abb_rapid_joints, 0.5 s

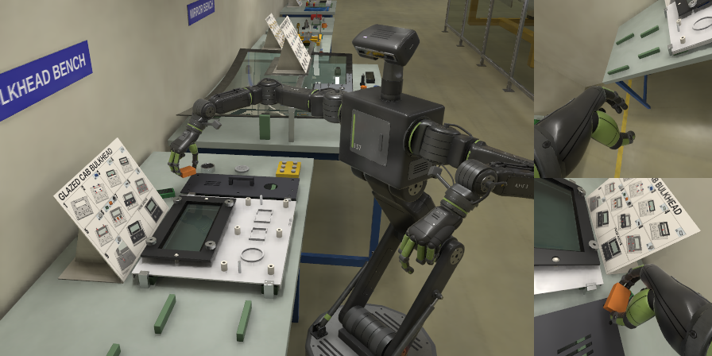R joints 86 79 -87 88 88 -51 2, 515 -476 116, 0 0 -100, 99 12 0, 51, tips 15 13 124, 24 79 125, 6 79 126, -10 42 56, -22 42 51. L joints 103 102 -87 115 92 -68 3, 376 452 198, 0 0 -100, -98 18 0, 44, tips 15 -17 124, 23 -76 126, 6 -76 125, -10 -40 66, -22 -39 59. Torso joints 427. Base. Camera 1151 1029 846, -49 -76 -43, -83 55 -1
T_ROB_R: MoveAbsJ [85.7,79.1,-87.3,87.9,87.5,-51.4,2.5], vmax, fine, tool0;
T_ROB_R: g_MoveTo 50.7;
T_ROB_R: Set_thumb [15.2,13.2,124.4];
T_ROB_R: Set_index [23.6,78.9,125.2];
T_ROB_R: Set_middle [6.5,78.8,125.6];
T_ROB_R: Set_ring [-10.4,42.0,56.3];
T_ROB_R: Set_little [-22.0,42.3,50.9];
T_ROB_L: MoveAbsJ [102.6,102.0,-87.0,115.1,92.2,-67.7,3.3], vmax, fine, tool0;
T_ROB_L: g_MoveTo 44.2;
T_ROB_L: Set_thumb [14.8,-16.8,124.5];
T_ROB_L: Set_index [23.3,-76.0,125.8];
T_ROB_L: Set_middle [6.5,-76.1,125.5];
T_ROB_L: Set_ring [-9.9,-40.3,65.9];
T_ROB_L: Set_little [-21.6,-39.4,59.4];
Set_torso [426.6];
Set_base [0.0,0.0,0.0];

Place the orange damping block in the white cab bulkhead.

T_ROB_R: MoveAbsJ [86.9,74.8,-89.2,103.8,81.4,-51.7,11.8], vmax, fine, tool0;
T_ROB_R: g_MoveTo 35.7;
T_ROB_R: Set_thumb [16.2,34.3,121.3];
T_ROB_R: Set_index [22.7,68.7,124.1];
T_ROB_R: Set_middle [6.2,67.5,123.2];
T_ROB_R: Set_ring [-10.6,42.2,56.2];
T_ROB_R: Set_little [-21.6,42.3,50.7];
T_ROB_L: MoveAbsJ [102.5,102.0,-87.1,115.1,92.2,-67.6,3.3], vmax, fine, tool0;
T_ROB_L: g_MoveTo 44.5;
T_ROB_L: Set_thumb [15.2,-16.5,124.5];
T_ROB_L: Set_middle [6.5,-76.2,125.5];
T_ROB_L: Set_ring [-10.1,-40.1,65.1];
T_ROB_L: Set_little [-21.4,-39.5,59.5];
Set_base [0.1,0.1,0.0];
